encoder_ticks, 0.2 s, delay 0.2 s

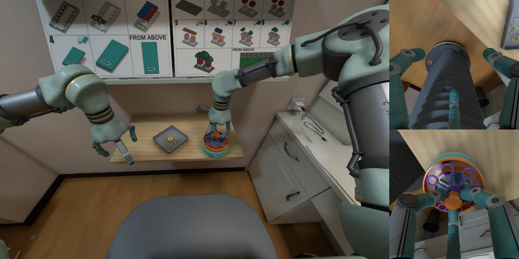R joints 120 18 -134 95 139 -68 130, 514 -124 102, -1 -1 -100, 57 -82 0, 27, tips 0 -22 146, 17 9 146, -20 10 147. L joints 96 52 -82 125 -122 122 11, 395 233 160, 0 0 -100, 94 -35 0, 99, tips 0 58 147, 50 -29 147, -50 -29 147. Torso joints 295. Base. Head -3 44. Camera 108 -3 534, 71 -4 -70, -5 -100 0
3412,2257,518,3134,3629,1274,3532,27,0,-22,146,17,9,146,-20,10,147,3145,2641,1118,3470,665,3436,2175,99,0,58,147,50,-29,147,-50,-29,147,295,0,0,2048,2016,2549

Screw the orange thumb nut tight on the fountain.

3411,2257,518,3134,3628,1274,3533,41,0,-29,146,24,14,146,-26,14,147,3145,2642,1118,3470,666,3436,2176,100,0,58,147,50,-28,147,-50,-29,147,295,0,0,2048,2016,2549
